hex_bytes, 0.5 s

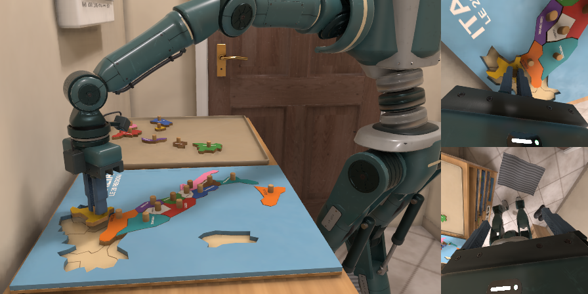R 370 44 1424, 0 100 0, 81 0 59, 110. L -222 333 658, 0 100 0, 77 0 -63, 10. Base. Camera 375, 0 32 95, 100 0 0

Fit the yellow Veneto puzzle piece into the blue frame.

80080080080080080000080480281C800800800FEF800800800
